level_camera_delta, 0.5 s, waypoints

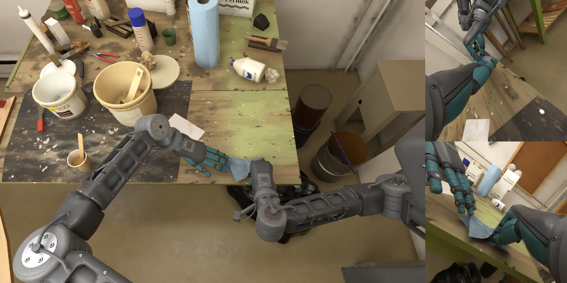R 104 770 290, -1 88 47, 1 -47 88, 0, tips 13 43 125, 17 52 126, 6 45 63, -10 43 56. L -83 776 321, 1 99 10, -97 -2 24, 29, tips 56 -104 74, 27 -143 96, 4 -153 101, -18 -145 98. Base. Camera 1587, -3 89 46, 100 4 0

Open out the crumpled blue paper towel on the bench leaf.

R502506500499500499500t504523491i503478490m500500500r500500500 L498531500500500500500i500500500m500500501r500501500 B500500500
